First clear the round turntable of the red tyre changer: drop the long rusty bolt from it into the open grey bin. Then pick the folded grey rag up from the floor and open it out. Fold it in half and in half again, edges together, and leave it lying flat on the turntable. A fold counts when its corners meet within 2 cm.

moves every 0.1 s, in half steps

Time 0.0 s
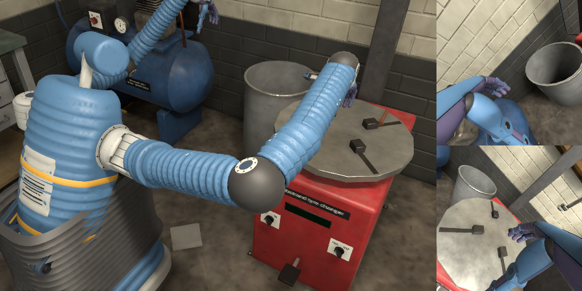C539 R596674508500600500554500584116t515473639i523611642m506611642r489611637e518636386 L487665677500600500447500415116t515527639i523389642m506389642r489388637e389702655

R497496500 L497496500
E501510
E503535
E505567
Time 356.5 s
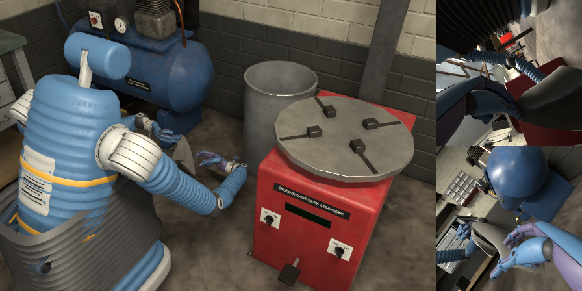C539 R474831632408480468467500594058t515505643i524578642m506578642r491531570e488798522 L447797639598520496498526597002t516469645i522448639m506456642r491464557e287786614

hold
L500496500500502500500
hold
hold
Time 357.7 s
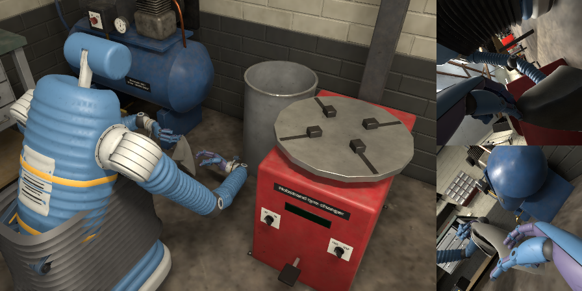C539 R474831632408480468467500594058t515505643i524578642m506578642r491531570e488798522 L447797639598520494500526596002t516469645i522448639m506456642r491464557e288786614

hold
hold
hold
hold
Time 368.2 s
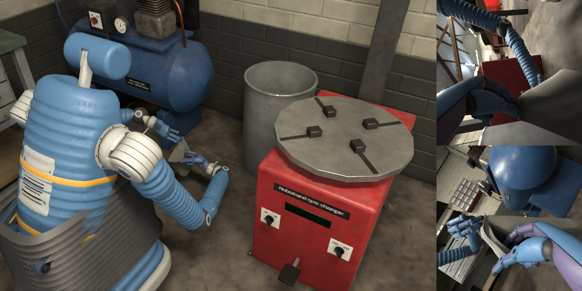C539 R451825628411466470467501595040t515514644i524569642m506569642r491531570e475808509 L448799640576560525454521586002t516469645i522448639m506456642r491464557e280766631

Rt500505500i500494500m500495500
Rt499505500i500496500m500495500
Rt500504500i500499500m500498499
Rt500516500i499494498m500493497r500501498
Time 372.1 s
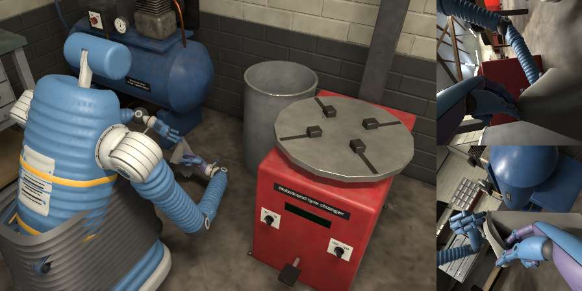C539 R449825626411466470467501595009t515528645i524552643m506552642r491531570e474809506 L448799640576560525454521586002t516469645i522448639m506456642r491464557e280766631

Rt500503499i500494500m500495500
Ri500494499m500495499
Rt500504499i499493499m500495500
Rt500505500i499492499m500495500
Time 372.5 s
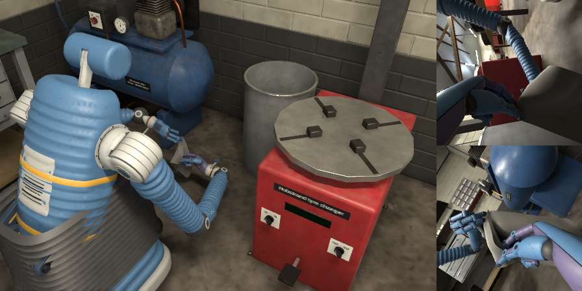C539 R449825626411466470467501595003t515530644i525548643m506547642r491531570e474809506 L448799640576560525454521586002t516469645i522448639m506456642r491464557e280766631

Rt499500500i499497499m500495500
Rt500508500i498493497m500496498
Rt501526497i495487493m499489493r500501497
Rt503542492i493480489m498483488r500500496
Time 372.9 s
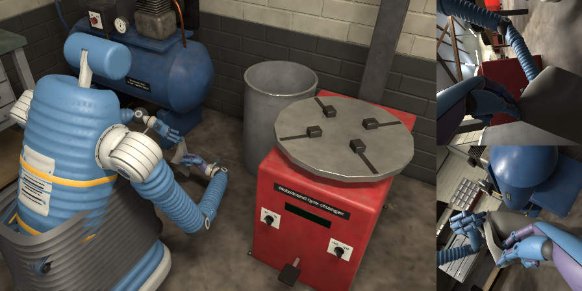C539 R449825626411466470467501595002t515529644i525547644m507546643r491532570e474809506 L448799640576560525454521586002t516469645i522448639m506456642r491464557e280766631

Rt503547490i492478488m498481487r500500496
Rr500501496
Rr500501496
hold
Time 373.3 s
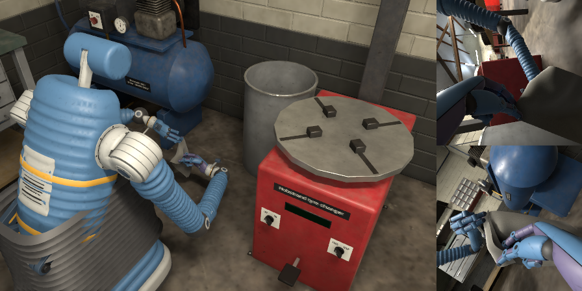C539 R449825626411466470467501595000t515531645i525547644m506546643r491533564e474809506 L448799640576560525454521586002t516469645i522448639m506456642r491464557e280766631

Rr500501497
Rr500501497
Rr500501497
Rr500501497
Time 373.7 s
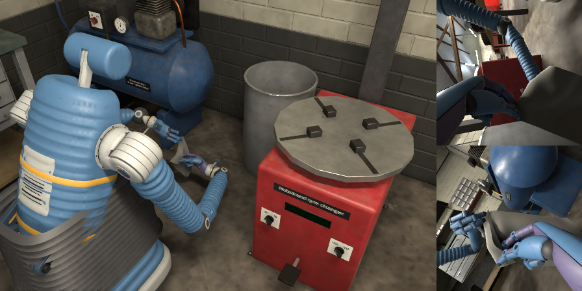C539 R449825626411466470467501595000t515531645i525547644m506546643r491534560e474809506 L448799640576560525454521586002t516469645i522448639m506456642r491464557e280766631

hold
Rr500502498
hold
hold
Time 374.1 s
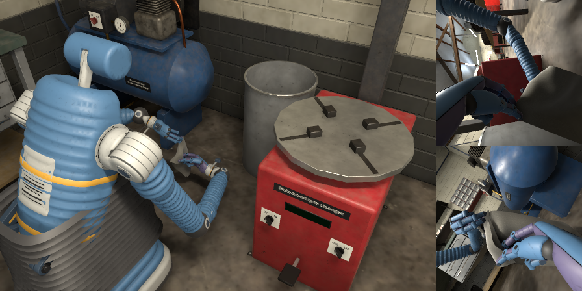C539 R449825626411466470467501595000t515531645i525547644m506546643r491536558e474809506 L448799640576560525454521586002t516469645i522448639m506456642r491464557e280766631

hold
hold
hold
hold
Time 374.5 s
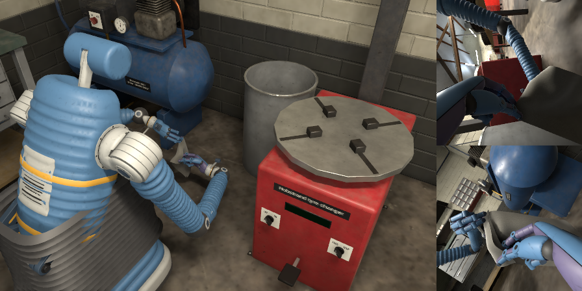C539 R449825626411466470467501595000t515531645i525547644m506546643r491536558e474809506 L448799640576560525454521586002t516469645i522448639m506456642r491464557e280766631

hold
hold
hold
hold
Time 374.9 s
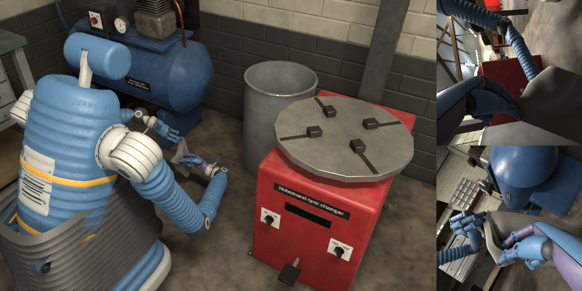C539 R449825626411466470467501595000t515531645i525547644m506546643r491536558e474809506 L448799640576560525454521586002t516469645i522448639m506456642r491464557e280766631

hold
hold
hold
hold
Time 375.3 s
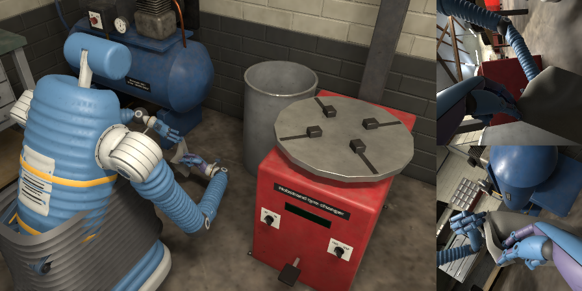C539 R449825626411466470467501595000t515531645i525547644m506546643r491536558e474809506 L448799640576560525454521586002t516469645i522448639m506456642r491464557e280766631

hold
hold
R504490495501502497500 L503490498498498501500
R508482493501504495500 L505484497497496502500
R511474491501508490500 L507478496493496504500
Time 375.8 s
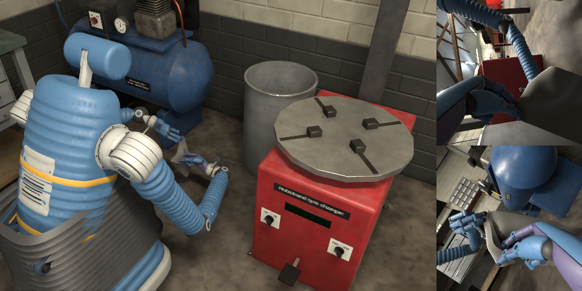C539 R450823625409469471469502595000t515531645i525547644m506547643r491536558e475810504 L449798639575561525453522585002t516469645i522448639m506456642r491464557e280765632

R510468490502510487500 L508474498490494503500
R514464488500512484500 L510466497489492504500
R514460488501514481500e531500450 L510462497487492505500
R516454488501516481500 L511460496485490506500
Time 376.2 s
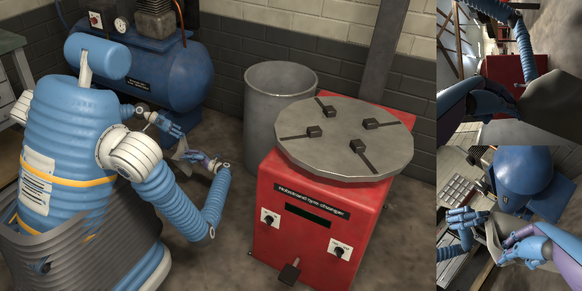C539 R452816623404481480479505598000t515532645i525547644m506547643r491536558e479810494 L451792639571567524447528580002t516469645i522448639m506456642r491464557e282763634

R515454487501516481500 L512458497485490506500
R516452488501516481500 L511460496485490506500
R516448488501516481500 L511460496485490506500
R517448486502516480500 L513460495483490507500e516484521
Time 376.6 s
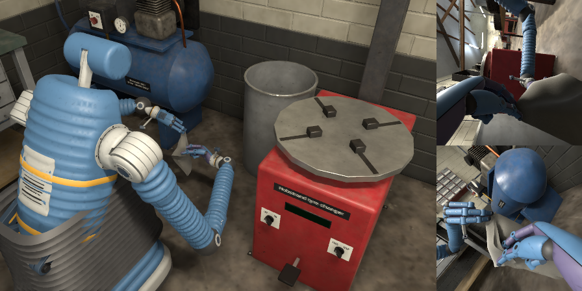C539 R455807621401494491491508599000t515532645i525547644m506547643r491536558e485809484 L453785638565573521440533572002t516469645i522448639m506456642r491464557e285760638

R518448483502516480500 L513460495483490507500
R517448486501516481500 L510460494485490506500
R517452486501516481500 L510460494485490506500
R517452486500516479500 L510462494485490506500
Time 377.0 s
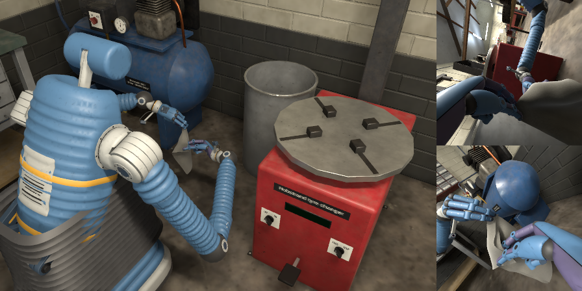C539 R459798619400509503503508600000t515532645i525547644m506547643r491536558e492807475 L455778637560578517433538564002t516469645i522448639m506456642r491464557e288757641

R515450487501516478500 L510462494485490506500
R514448488502516480500 L510460497485490506500
R514450488501516481500 L511460496485490506500
R514452488501516481500 L511460496485490506500
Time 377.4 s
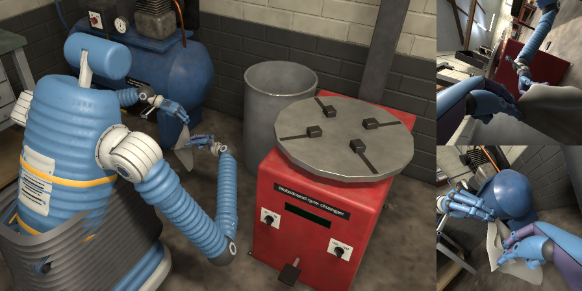C539 R462789617404524514516508598000t515532645i525547644m506547643r491536558e500803467 L457771635555583513426540554002t516469645i522448639m506456642r491464557e292756644

R513452486501514481500 L511458496484490505500
R513452486501514478500 L511458496485490506500
R515450487501516478500e538474482 L511458496485490506500
R514450488501516481500 L511460496485490506500
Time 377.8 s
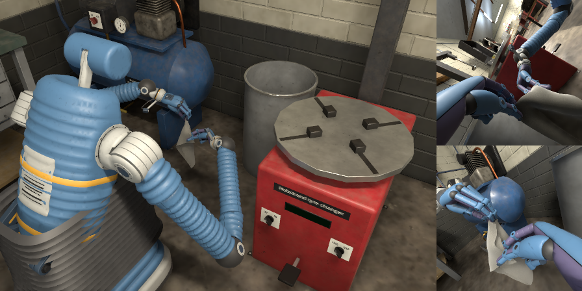C539 R466780614411538524528504596000t515532645i525547644m506547643r491536558e508798463 L459763634550586507421542544002t516469645i522448639m506456642r491464557e297755646

R512454489501514481500 L510464494485492506500e520488514
R508460491500512484500 L509468495487492505500
R508462491501512486500 L508468498489492504500
R507472492500508488500 L506478499490494503500
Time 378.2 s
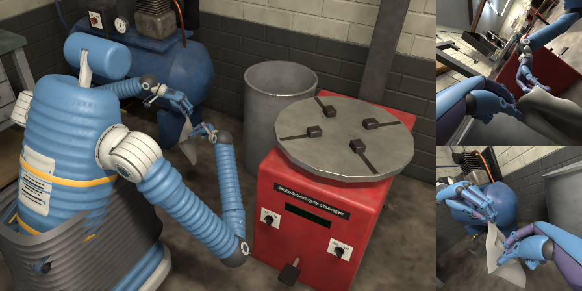C539 R468773613418548532537501593000t515532645i525547644m506547643r491536558e511795461 L461757633546589502417542536002t516469645i522448639m506456643r491464557e301753648

R504478495501506490500 L504480500494496501500
hold
R499492498
R499496498500500500500
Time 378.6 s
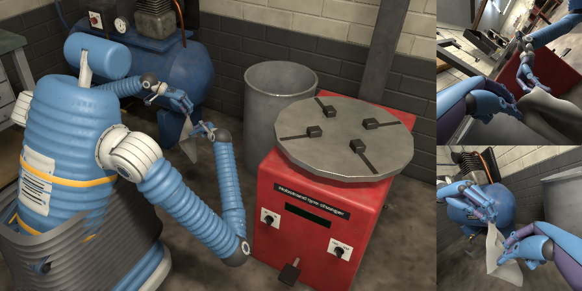C539 R468771613420550534539500592000t515532645i525547644m506547643r491536558e512794461 L461756633545589500416542534002t516469645i522448639m506456643r491464557e302752649

hold
hold
hold
hold
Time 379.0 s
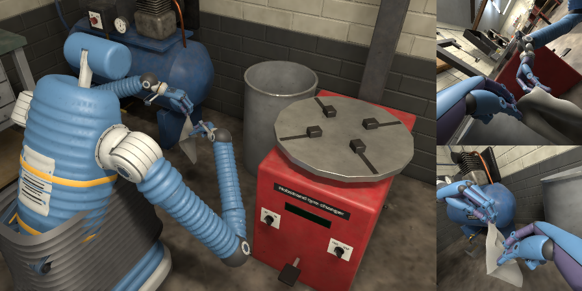C539 R468771613420550534539500592000t515532645i525547644m506547643r491536558e512794461 L461756633545589501416542534002t516469645i522448639m506456643r491464557e302752649

hold
hold
hold
hold
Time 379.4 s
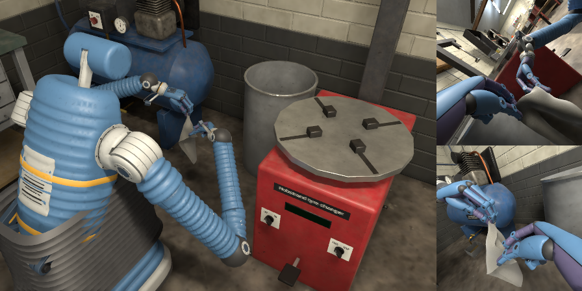C539 R468771613420550534539500592000t515532645i525547644m506547643r491536558e512794461 L461756633545589501416542534002t516469645i522448639m506456643r491464557e302752649

hold
hold
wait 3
R502494496500502496500 L503492498498500501500
R507488492500504493500 L507490496496498500500
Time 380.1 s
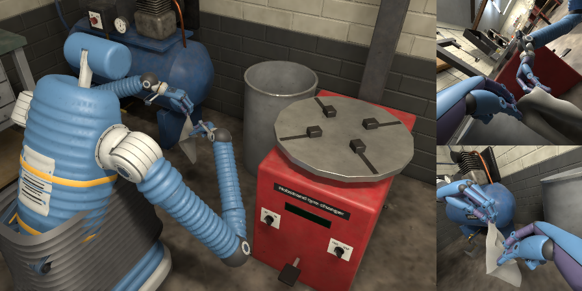C539 R469771612422552534540500592000t515532645i525547644m506547643r491536558e512794461 L462755633545589500416542534002t516469645i522448639m506456643r491464557e302752649

R511482487498508489500 L512488493493496500500
R513480483496510486500 L516488491490496499500m498522487
R519474480497512483500 L519484489488496500500
R522470478498514480500 L521482488488496500500
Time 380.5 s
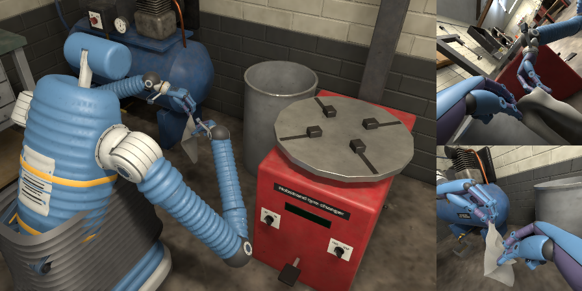C539 R473767609430560539547497588000t515532645i525547644m506547643r491536558e514793459 L465753631545589495415545528002t516469645i522448639m506456643r491464557e306754649

R524468477497514479500 L524482489488496500500
R522468478496514477500 L524482489487494498500
R524468477498516476500 L524482489486494499500
R523468475499516478500 L524480489486494499500
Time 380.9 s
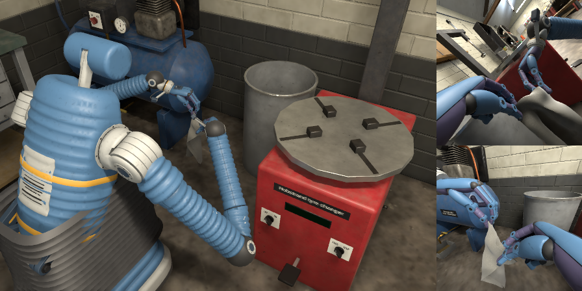C539 R478761604445571544556492583000t515532645i525547644m506547643r491536558e517790459 L470750628545588488414547520002t516469645i522448639m506456643r491464557e312755649

R521468476497514479500 L524478489486494499500
R519466480496514477500 L524478489487494498500
R519468480496516477500 L526478489487494498500
R520470479497516479500 L526480489487494498500
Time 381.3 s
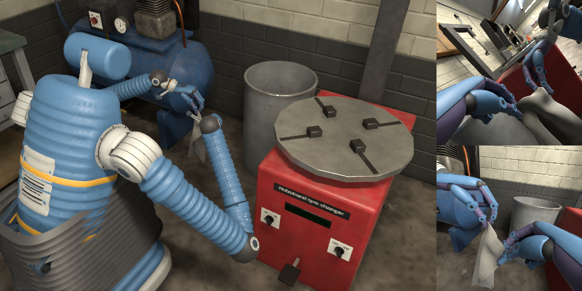C539 R483755600462580547563485576000t515532645i525547644m506547643r491536558e521788461 L476746625546587481414549512002t516469645i522448639m506456643r491464557e318757649

R524468477496514481500 L531478486487496498500
R530464476494516485500 L535476484487496498500
R536458475494516490500 L541470483489496497500
R542456473494516494500 L546466480489494497500
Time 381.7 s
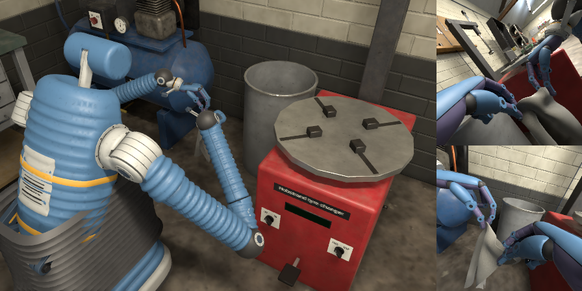C539 R491749595475585547570482569000t515532645i525547644m506547643r491536558e525784463 L484742621548584475414550505002t516469645i522448639m506456643r491464557e326759649

R548452472495518499500e534468503 L550462478491494496500
R554452473493518500500e533466502 L553460476494496497500e560498504
R558452473494518501500e531468501 L555458475494496497500e565496504
R558452473495518503500 L558456476493496495500e567498500
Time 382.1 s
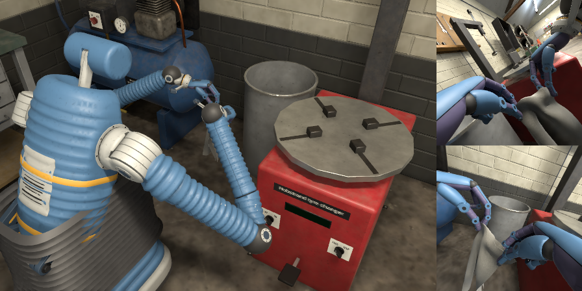C539 R502739589480586547579486560000t515532645i525547644m506547643r491536558e532777463 L495734616550582471415552500002t516469645i522448639m506456643r491464557e339759649

R558454469495518503500 L556462477491496496500
R556450470495518503500 L554462478493496495500
R556448470493520504500 L554458478493496495500
R557448474492520502500 L558460480493494495500
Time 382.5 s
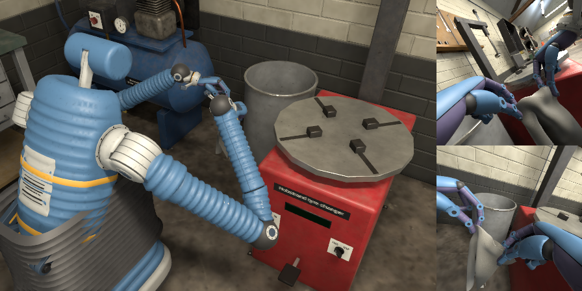C539 R514730582484587546587491549000t515532645i525547644m506547643r491536558e537771463 L507726610553579468416554494002t516469645i522448639m506456643r491464557e353759647

R557450474492518502500e536450495 L557462479493494495500
R555452475495518503500e552422470 L556462477493496495500
R557450474495520503500e563398452 L555458475493496495500t502458490
R558448476495518503500e562386448 L553456476494496497500
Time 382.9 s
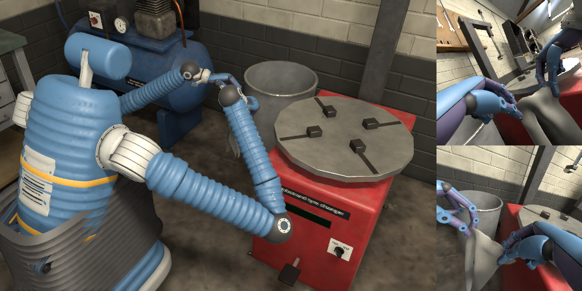C539 R527721577487589544593495537000t515532645i525547644m506547643r491536558e547756458 L519719605556575465418555489002t516469645i522448639m506456643r491464557e367758644

R555448475495518503500e555382443 L552456474494496497500
R552452474495518503500e545386442 L550460475494496497500
R546456476495516503500e533400449 L547462477495496496500i499511496
R540462477495514503500e522422457 L540468481495496496500
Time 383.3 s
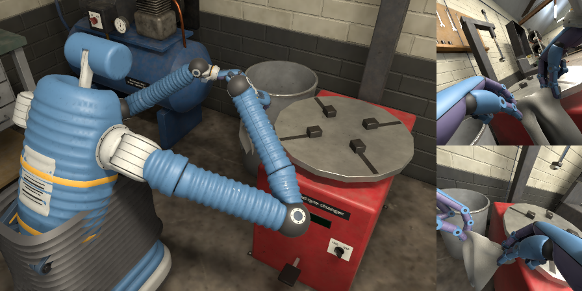C539 R537712571490590542597499525000t515532645i525546644m506547643r491536558e556733447 L530711600558573463419556484002t516469645i522448639m506456643r491464557e380755640

R529468483497510502500e513450474 L532474484495496496500
R521474488498508501500 L524482489i498511495
R513484495 L513490495
hold
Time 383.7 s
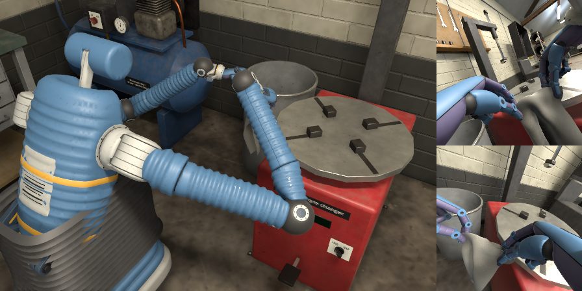C539 R542708569491591541598500521000t515532645i525546644m506547643r491536558e558726443 L535708597559571462420557482002t516469645i522448639m506456643r491464557e386754638

R497494499
hold
hold
hold
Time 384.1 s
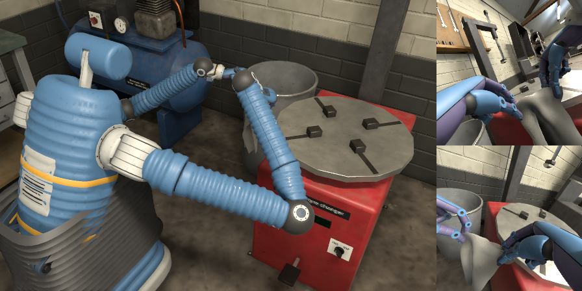C539 R541708569491591541598500521000t515532645i525546644m506547643r491536558e558726443 L535708597559571462420557482002t516469645i522449639m506456643r491464557e386754638

hold
R496494500 L496496500
hold
L497496502
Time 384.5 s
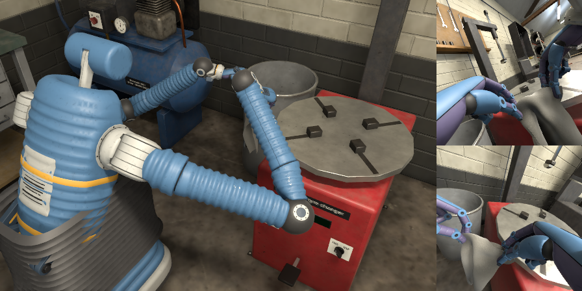C539 R541708569491591541598500521000t515532645i525546644m506547643r491536558e558726444 L534708597559571462420557482002t516469645i522449639m506456643r491464557e386754638

hold
hold
L497496499
hold
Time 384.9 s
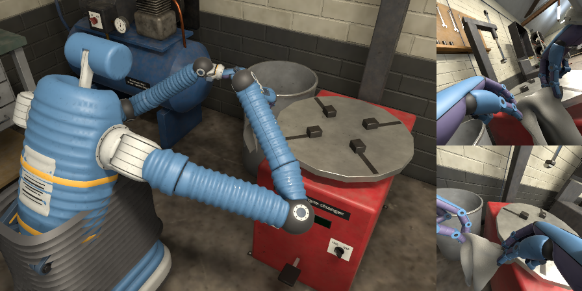C539 R541708569491591541598500521000t515532645i525546644m506547643r491536558e558726444 L534708598559571462420557482002t516469645i522449639m506456643r491464557e386754638

hold
hold
hold
hold
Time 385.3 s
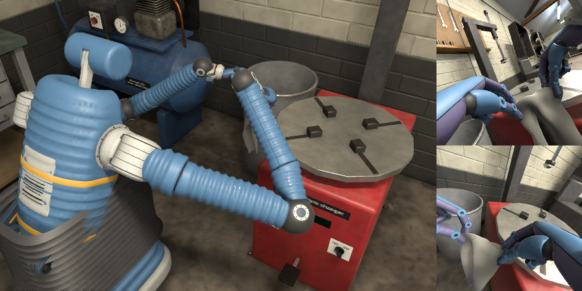C539 R541708569491591541598500521000t515532645i525546644m506547643r491536558e558726444 L534708598559571462420557482002t516469645i522449639m506456643r491464557e386754638

hold
hold
hold
hold
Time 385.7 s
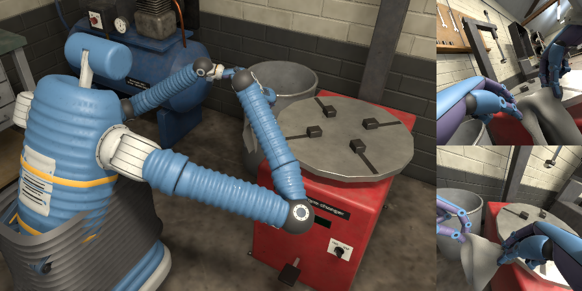C539 R541708569491591541598500521000t515532645i525546644m506547643r491536558e558726444 L534708598559571462420557482002t516469645i522449639m506456643r491464557e386754638

hold
hold
hold
hold
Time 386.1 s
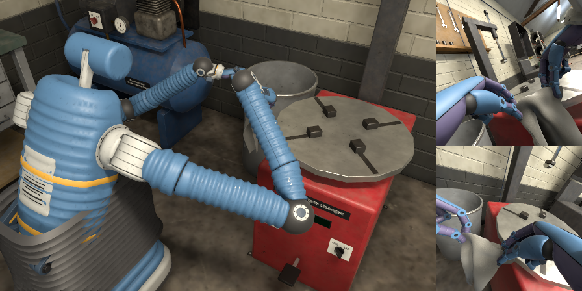C539 R541708569491591541598500521000t515532645i525546644m506547643r491536558e558726444 L534708598559571462420557482002t516469645i522449639m506456643r491464557e386754638

hold
hold
hold
hold
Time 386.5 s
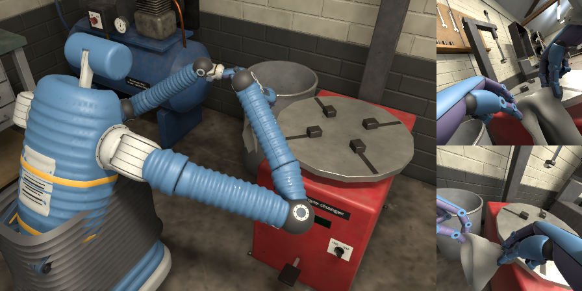C539 R541708569491591541598500521000t515532645i525546644m506547643r491536558e558726444 L534708598559571462420557482002t516469645i522449639m506456643r491464557e386754638

hold
hold
hold
hold
hold
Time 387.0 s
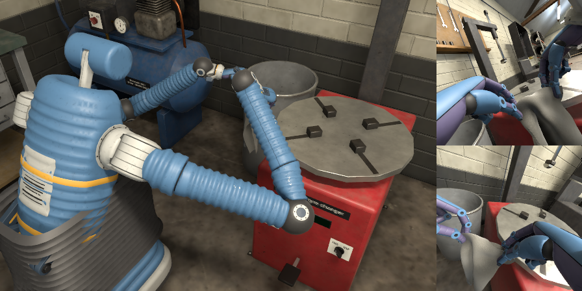C539 R541708569491591541598500521000t515532645i525546644m506547643r491536558e558726444 L534708598559571462420557482002t516469645i522449639m506456643r491464557e386754638

E497497
E479481
E448455
E415426
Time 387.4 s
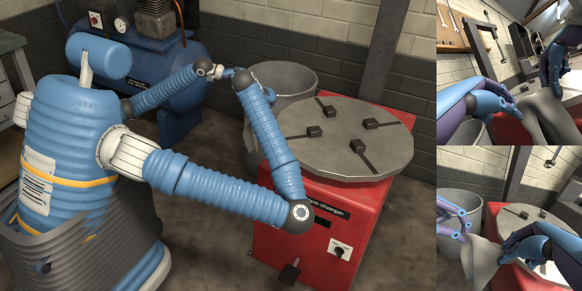C539 R541708569491591541598500521000t515532645i525546644m506547643r491536558e558726444 L534708598559571462420557482002t516469645i522449639m506456643r491464557e386754638

E391406
E385400
E398411
E429438
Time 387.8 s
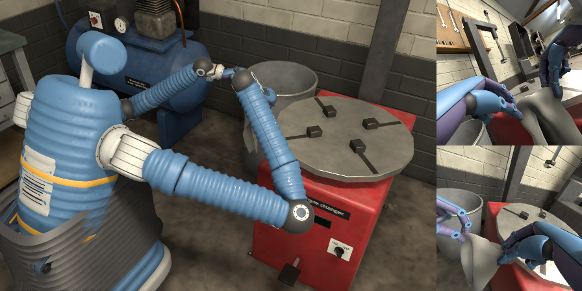C539 R541708569491591541598500521000t515532645i525546644m506547643r491536558e558726444 L534708598559571462420557482002t516469645i522449639m506456643r491464557e386754638

hold
L497496501498500499500
hold
hold
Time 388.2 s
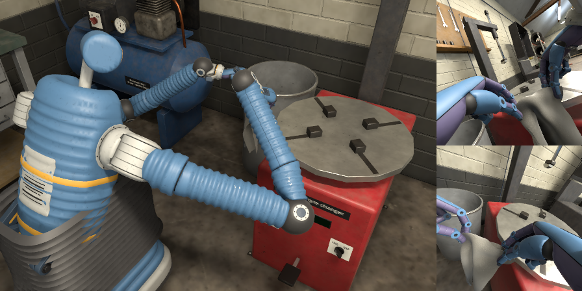C539 R541708569491591541598500521000t515532645i525546644m506547643r491536558e558726444 L534708598559571462420557482002t516469645i522449639m506456643r491464557e386755638

hold
hold
hold
hold
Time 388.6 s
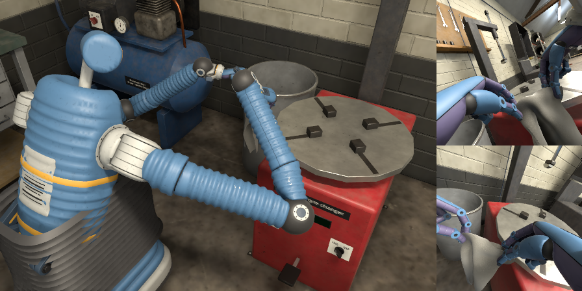C539 R541708569491591541598500521000t515532645i525546644m506547643r491536558e558726444 L534708598559571462420557482002t516469645i522449639m506456643r491464557e386755638

hold
hold
hold
hold
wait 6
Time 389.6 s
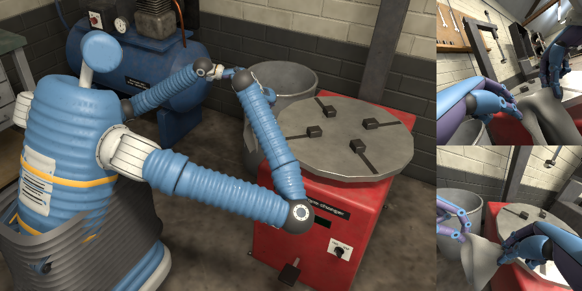C539 R541708569491591541598500521000t515532645i525546644m506547643r491536558e558726444 L534708598559571462420557482002t516469645i522449639m506456643r491464557e386755638

R498486499e504490501 L498484499503500499500
R500474500498500499500e509476505 L501472498505498498500
R504458500494500500500e513460511 L503460499508498497500
R506448500494500500500e514448514 L504448500508498495500
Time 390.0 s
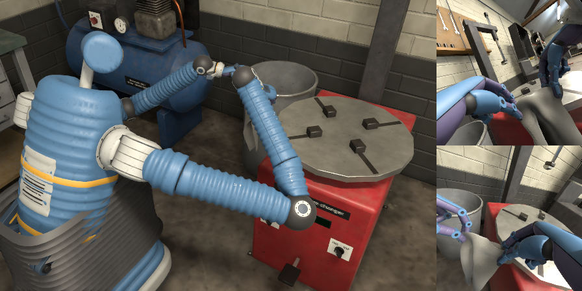C539 R542704569491592539598500521000t515532645i525546644m506547643r491536558e560721445 L535704598560571465421559483002t516469645i522449639m506456643r491464557e388752638

R508440501493500497500e517438513 L506440500511496494500
R510440502491500496500e516436515 L506440500514496492500
R513432501490500498500e515434516 L506428500514496490500
R509428499492500499500e513434516 L505424498514496492500
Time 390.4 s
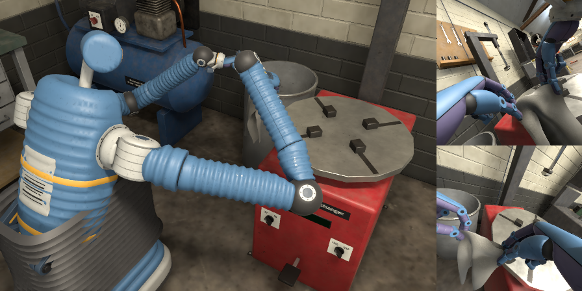C539 R544692569493594533598500521000t515532645i525546644m506547643r491536558e563708449 L537691598565571472424564487002t516469645i522449639m506456643r491464557e392744640

R509430499492500499500e511438517 L509430499514496492500
R511430500490500498500e508438518 L511428498514496490500
R509426499491500496500e506436517 L510422497514496490500
R509428499491500496500e504436517 L508424497514494492500
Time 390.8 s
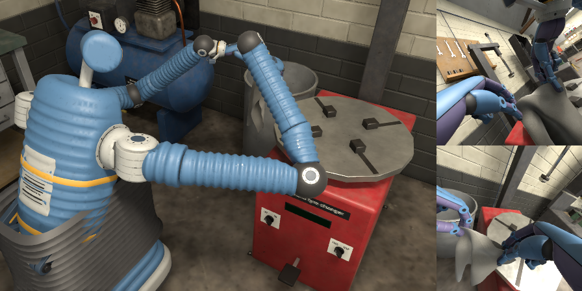C539 R547678569494596527598500521000t515532645i525546644m506547643r491536558e565694453 L539676598570569481428569491002t516469645i522449639m506456643r491464557e397734641

R511432500490500498500e503438514 L511432500514494492500
R510428502490500498500e502436516 L511428498514496490500
R509426499491500496500e499436519 L508428495514496490500
R510426502491500496500e498438516 L508430497514496490500
